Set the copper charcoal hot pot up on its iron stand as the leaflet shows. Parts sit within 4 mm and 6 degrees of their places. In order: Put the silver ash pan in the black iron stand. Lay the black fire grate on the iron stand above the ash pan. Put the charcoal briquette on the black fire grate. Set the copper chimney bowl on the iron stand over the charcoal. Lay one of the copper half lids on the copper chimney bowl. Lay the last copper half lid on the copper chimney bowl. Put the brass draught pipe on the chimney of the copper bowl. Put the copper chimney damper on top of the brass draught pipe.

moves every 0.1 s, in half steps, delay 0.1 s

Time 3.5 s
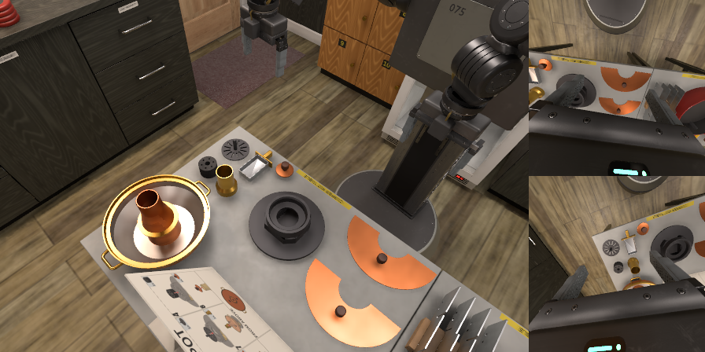C554 R499624425500600500566500425110e502550486 L586634360500600500567500426110e619558309

hold
B503500495
B509500482
R498500501 B518499464
B526499449
R493504504 L492502502 B532498438
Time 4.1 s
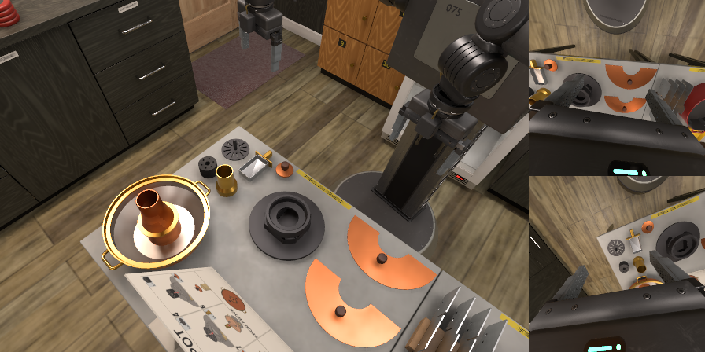C554 R493623434500600500559500419110e502550494 L574634361499600500560501420110e602558307

B534498433
B534498433
B531498440
B526499449
B518499466
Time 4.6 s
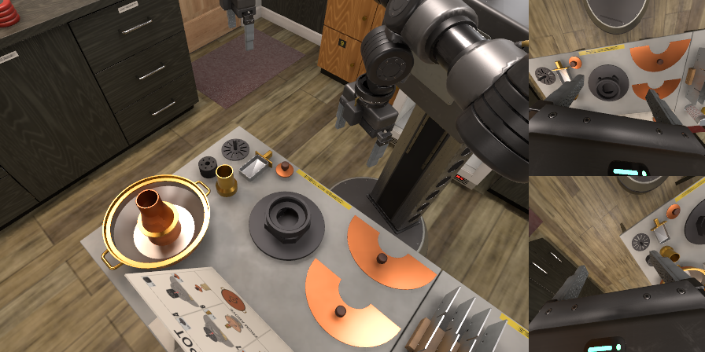C554 R482624458500600500540500408110e505550514 L544634369500600500540500409110e560558310

R504498498 B510500483
R505496496 L505498497 B506500502
B510500522
B519500539
R494502492 L496502493 B527501555
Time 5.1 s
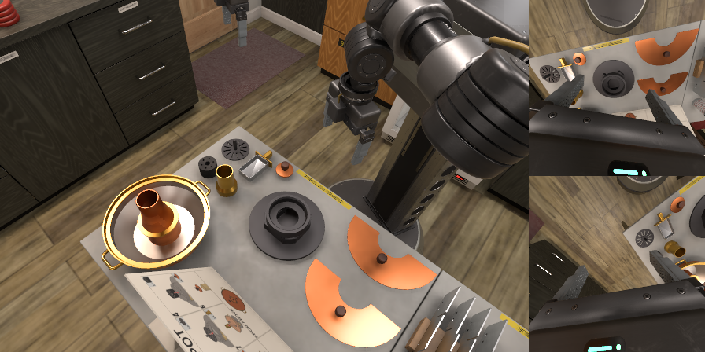C554 R476623452500600499542500409110e496550509 L541633365499600500543500410110e557558306

R488506490 B532502565
B534502570
B533502566
L507498501 B530502560
B524501548
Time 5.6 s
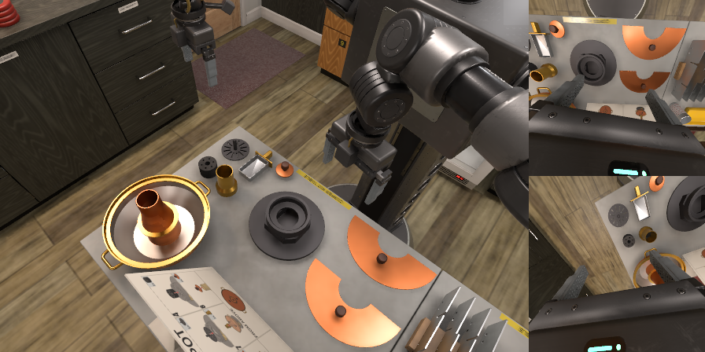C554 R458624408500600500562500422110e466550469 L542634339500600500563501422110e573558287

B516501531
R501500506 L498498505 B507500514
R503498510
hold
L503498505
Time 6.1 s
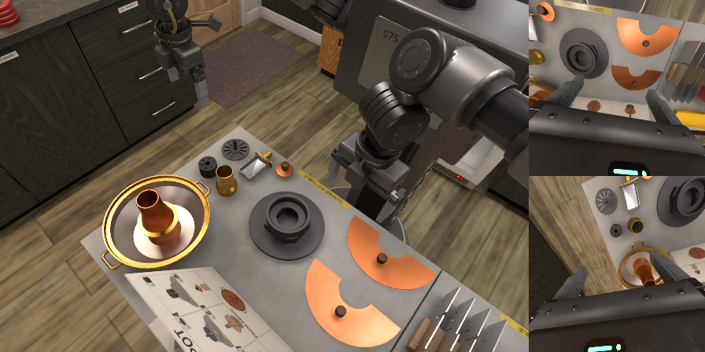C554 R456623399500600500566500425110e460550459 L544633334500600500567500426110e577558283

hold
hold
hold
hold
hold
